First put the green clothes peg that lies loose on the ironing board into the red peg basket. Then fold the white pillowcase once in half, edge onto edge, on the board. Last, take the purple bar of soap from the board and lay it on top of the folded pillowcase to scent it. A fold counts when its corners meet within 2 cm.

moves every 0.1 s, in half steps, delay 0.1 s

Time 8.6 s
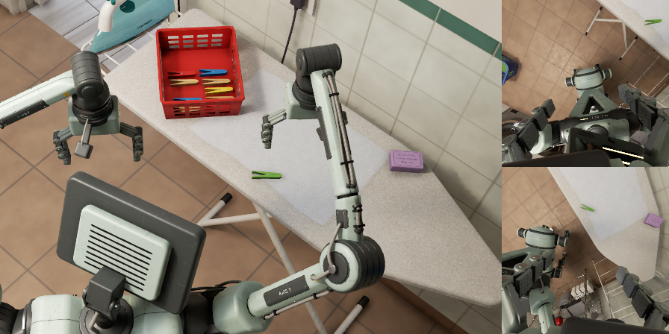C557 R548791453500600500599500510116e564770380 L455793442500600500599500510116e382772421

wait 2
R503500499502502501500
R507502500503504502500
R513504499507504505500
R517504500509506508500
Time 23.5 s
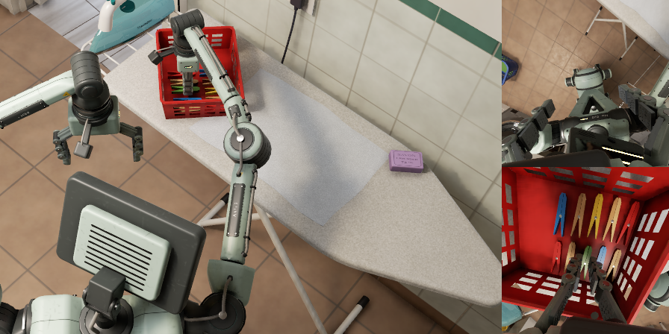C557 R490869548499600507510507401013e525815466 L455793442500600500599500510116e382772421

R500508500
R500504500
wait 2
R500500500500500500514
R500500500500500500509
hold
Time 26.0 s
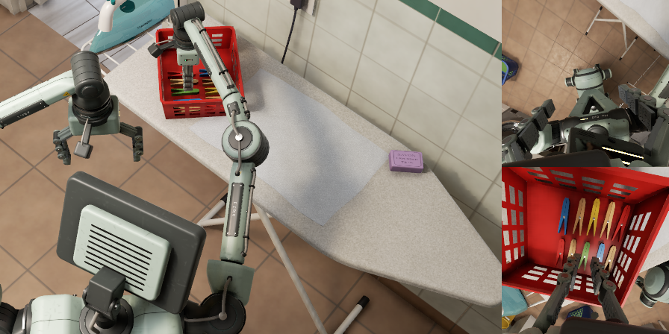C557 R490861547500600507510507401022e523812466 L455793442500600500599500510116e382772421

R508478498502484497500
R510472500501482496500
R510472500501480496500
R513474499501478496500e496484492
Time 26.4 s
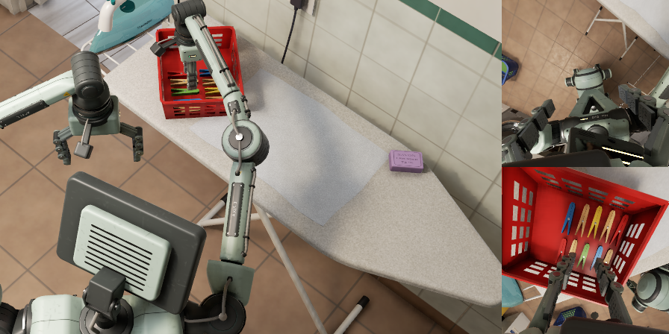C557 R492856547501600508524507403045e523810465 L454793442500600500599500510116e382772421

R516474499502478494500
R513476499502478494500
R514480500502476494500
R518484503502474494500
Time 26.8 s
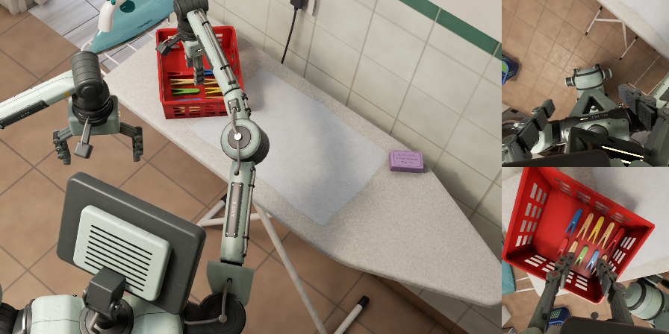C557 R495851547504599510541507409045e523807464 L455793442500600500599500510116e383772421

R518488503503474495500
R518492503505474493500
R519492504505472493500
R518492505505472493500
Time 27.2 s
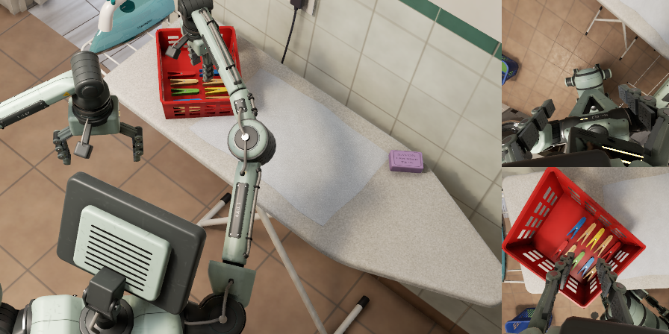C557 R499848548506599514560507420045e527806462 L455793442500600500599500510116e382772421

R520490506505472493500
R520492506503470492500
R523492506505470493500
R523494509505472493500e520490492
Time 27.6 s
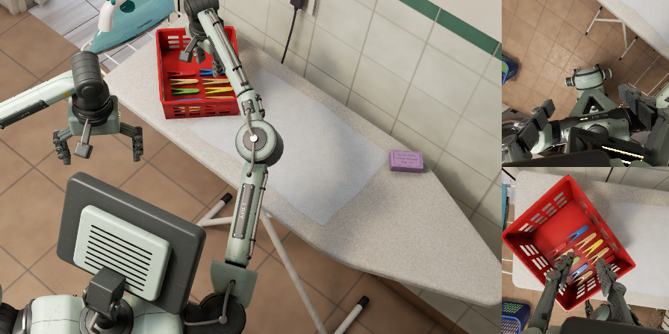C557 R504847549508598519577506436045e532805461 L454793442500600500599500510116e382772421

R523494509505472493500
R522496508505470493500
R523496509503470495500
R525496510503472495500
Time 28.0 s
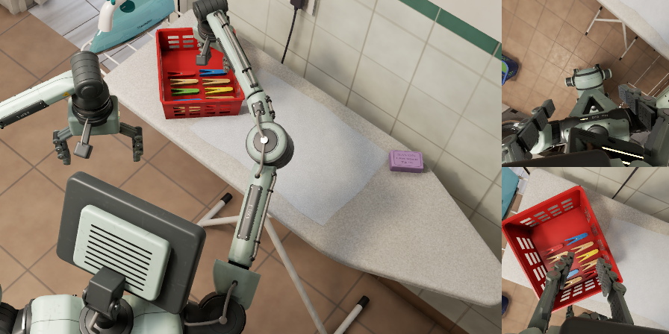C557 R509845551508597524589504455045e536804460 L455793442500600500599500510116e382772421

R522498510505474493500
R519498508505474493500
R519498508503474495500
R519500508502474497500
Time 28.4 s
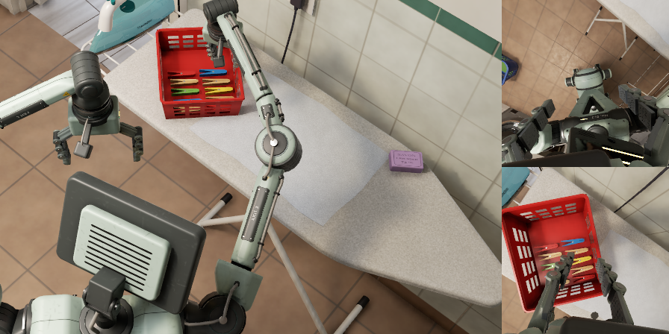C557 R514845553507596528597501475045e540805459 L455793442500600500599500510116e382772421

R519506508504474498500
R518508510506476499500
R518508510504478501500e519504494
R516510509503478499500
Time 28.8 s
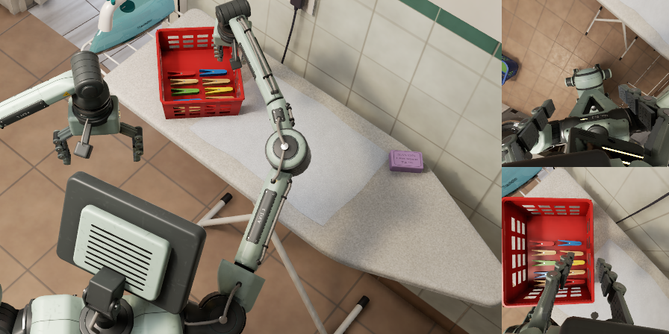C557 R518846555502595532600500494045e545807457 L455793442500600500599500510116e382772421

R516510509503480499500
R514510507503480499500
R512508508503482499500
R507504505
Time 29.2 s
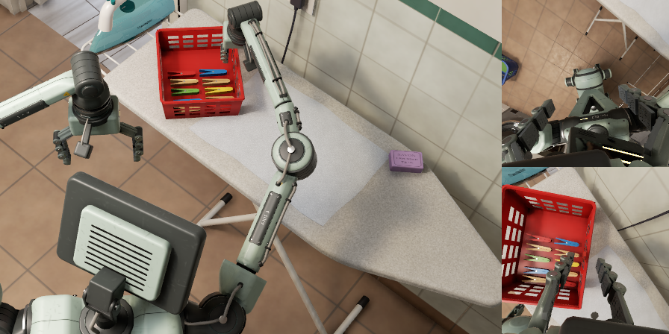C557 R521848557497594534600500509045e548809457 L455793442500600500599500510116e382772421

hold
R500500500500500500500
hold
R500502500
R501510503
R500520507
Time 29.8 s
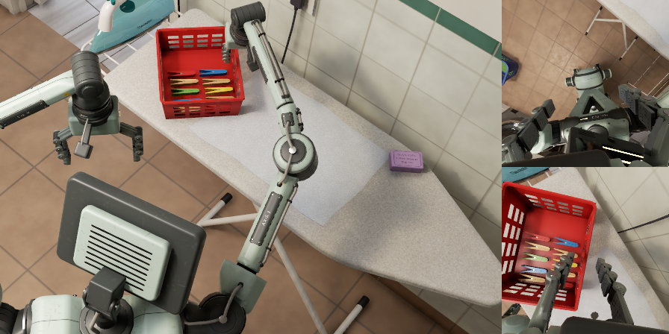C557 R521849557497594534599500510045e549810457 L455793442500600500599500510116e382772421

R499528509
R499530509
R499530509
R499530509
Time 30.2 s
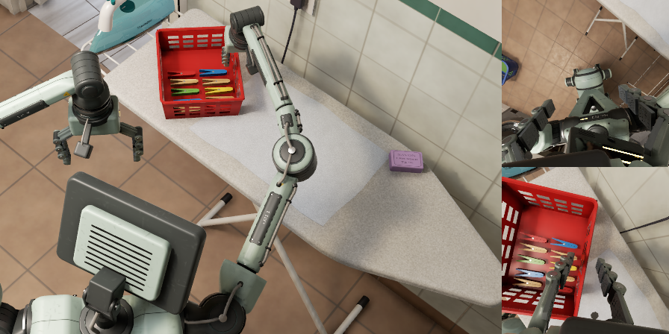C557 R521855559497594534599500510045e548813459 L455793442500600500599500510116e382772421

R497528508
R498522506
R501514503
hold
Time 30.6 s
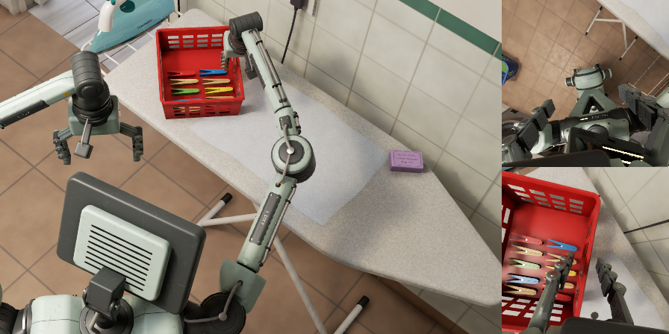C557 R521861561497594534599500510045e548815459 L455793442500600500599500510116e382772421

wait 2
R500498500500500500460
R500500500500500500460
R497500501500500500460
hold
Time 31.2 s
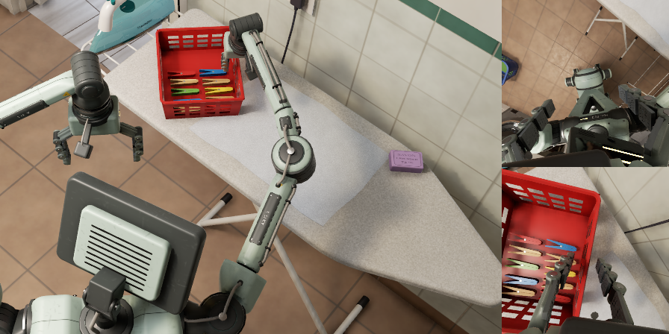C557 R521861561497594534599500510045e548815459 L455793442500600500599500510116e382772421

R500500500
R503500499500500500460
hold
R500500500
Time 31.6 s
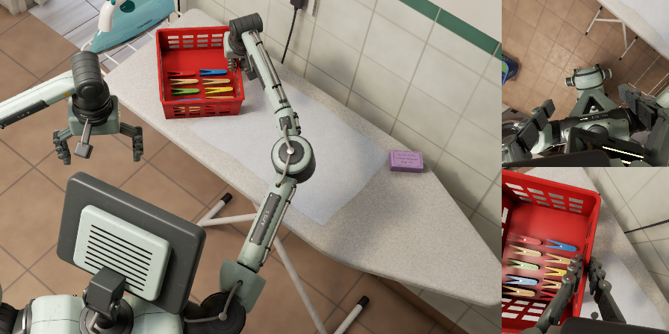C557 R521861561497594534599500510005e548815459 L455793442500600500599500510116e382772421

hold
hold
hold
hold
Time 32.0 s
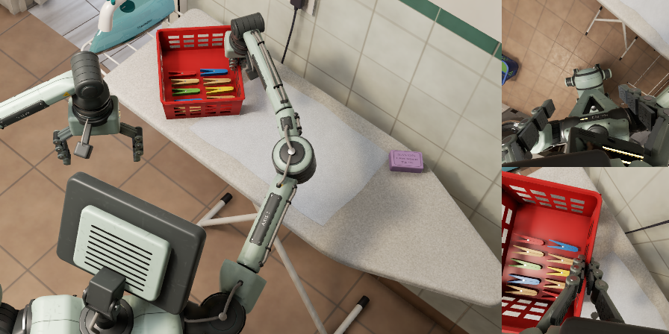C557 R521860561495594534599502510003e549815459 L455793442500600500599500510116e382772421

R500502500
R500496500e493488500
R500492500
R502490501
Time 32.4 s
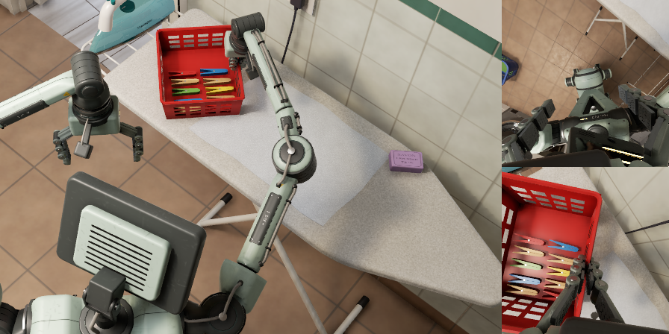C557 R520859560495594534599502510003e548814459 L455793442500600500599500510116e382772421

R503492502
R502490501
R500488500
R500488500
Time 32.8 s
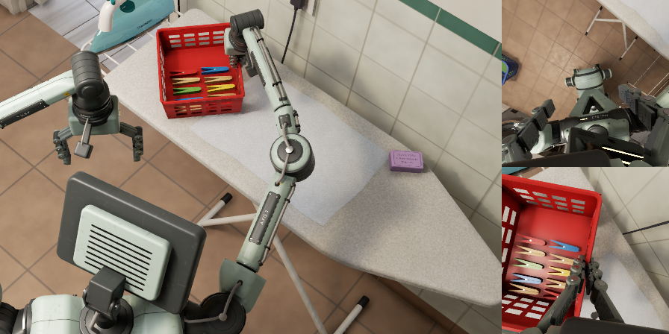C557 R521857561497594534599500510002e547813459 L455793442500600500599500510116e382772421

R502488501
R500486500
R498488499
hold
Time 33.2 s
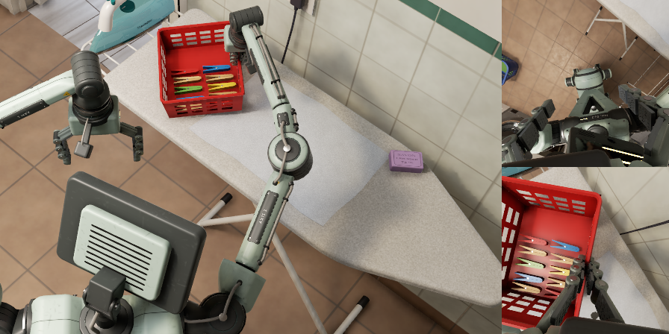C557 R521855561497594534599499510005e546812459 L455793442500600500599500510116e382772421

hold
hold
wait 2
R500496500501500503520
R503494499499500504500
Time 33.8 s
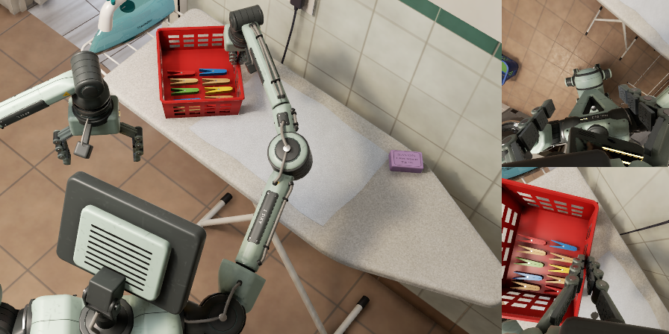C557 R521855561497594534599500510006e546812459 L455793442500600500599500510116e382772421

R503496499500500507500
R500500500499500509500
R500500500499500509500
R500502500500500507500
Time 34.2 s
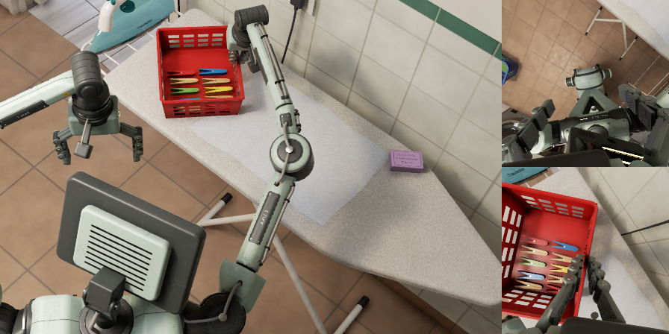C557 R521854561491594533599506510025e547813459 L455793442500600500599500510116e382772421

R500510500499500504500
R499518502
R499522502
R499524502
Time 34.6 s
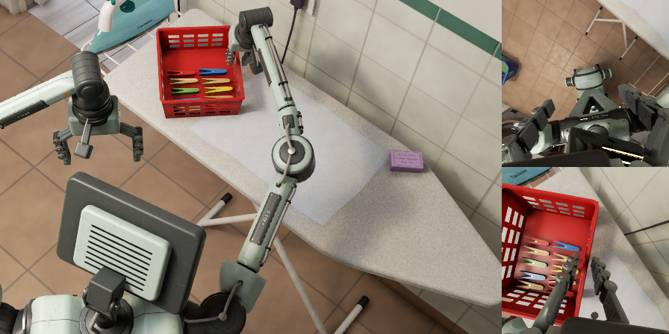C557 R521857561489594533599509510025e549815459 L455793442500600500599500510116e382772421

R499522502
R499518502
R499510502
hold
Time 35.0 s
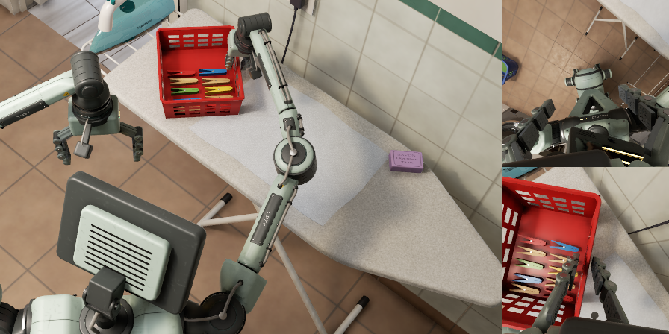C557 R521861561489594533599508510025e549817460 L455793442500600500599500510116e382772421

hold
R500500500500500500475
hold
hold
hold
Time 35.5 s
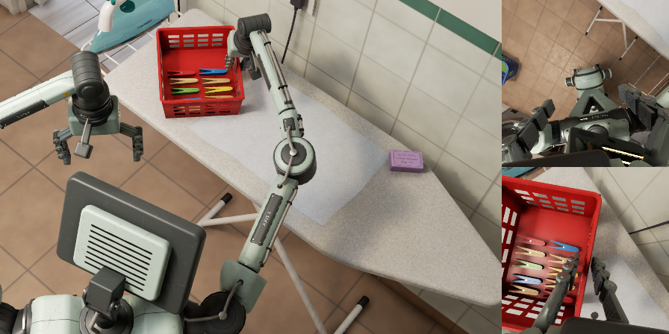C557 R521861561489594533599509510012e549817460 L455793442500600500599500510116e382772421

hold
hold
hold
hold
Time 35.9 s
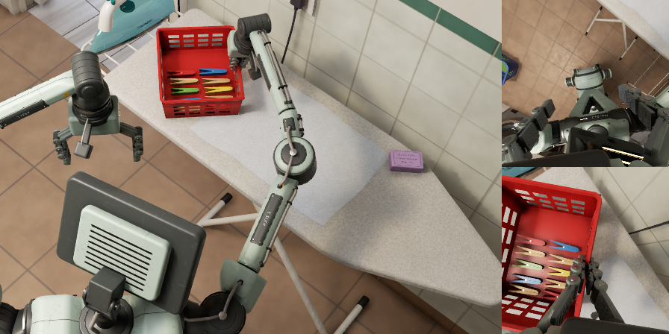C557 R521861561489594533599509510002e549817460 L455793442500600500599500510116e382772421

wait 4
R500496500
R500492500
R500488500
R500486500
R500484500
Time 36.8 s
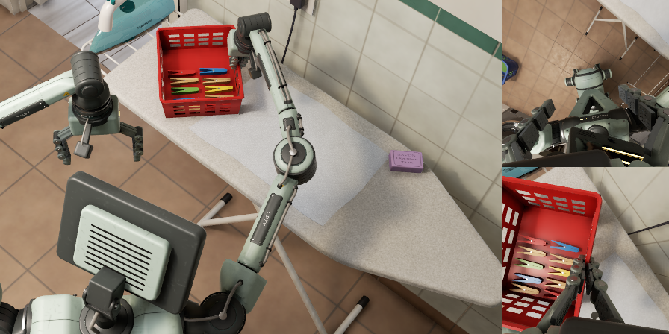C557 R521859561489594533599508510002e549816460 L455793442500600500599500510116e382772421

R498484499e497488498
R498486499
R500488500501500503500
R500492500
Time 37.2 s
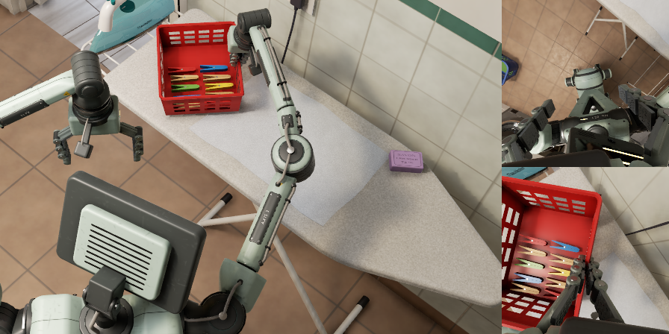C557 R521857561489594533599508510002e548814460 L455793442500600500599500510116e382771421

hold
hold
hold
R498498499499502502500
R497498498499504502500
